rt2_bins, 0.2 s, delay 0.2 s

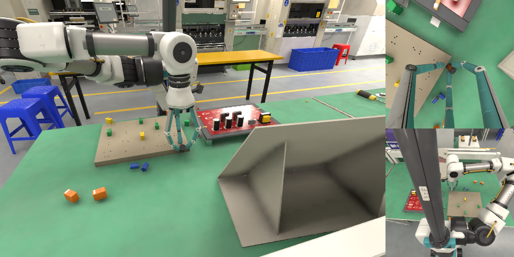R 486 -55 20, 0 0 -100, 100 -4 0, 21, tips 0 -22 199, 14 5 202, -14 5 202. Base. Camera 982 -176 398, -81 26 -53, 30 95 0

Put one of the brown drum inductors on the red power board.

0 126 128 129 128 128 128 246 128 128 128 128 128 128 128 128 128 128 128 128
